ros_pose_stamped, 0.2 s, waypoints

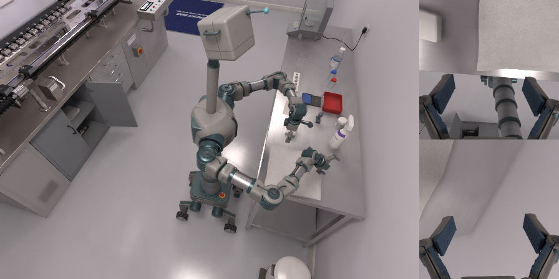R 682 -18 1053, 73 28 -63, 44 51 74, 96. L 434 128 1070, 0 0 -100, 0 -100 0, 96. Base. Camera 190 -814 2213, -14 57 -81, 97 24 0
right_pose: {position: {x: 0.6820, y: -0.0182, z: 1.0531}, orientation: {x: 0.386, y: 0.816, z: 0.312, w: 0.297}}
right_gripper: {position: 0.0960}
left_pose: {position: {x: 0.4339, y: 0.1282, z: 1.0703}, orientation: {x: -1.000, y: 0.000, z: 0.001, w: 0.001}}
left_gripper: {position: 0.0960}
base: {forward: 0.0000, left: 0.0000, turn_left: 0.000}

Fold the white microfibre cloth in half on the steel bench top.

right_pose: {position: {x: 0.6751, y: -0.0545, z: 1.0365}, orientation: {x: 0.581, y: 0.750, z: 0.241, w: 0.204}}
left_pose: {position: {x: 0.4342, y: 0.1280, z: 1.0709}, orientation: {x: -1.000, y: 0.000, z: 0.001, w: 0.001}}
base: {forward: -0.0001, left: 0.0000, turn_left: 0.000}
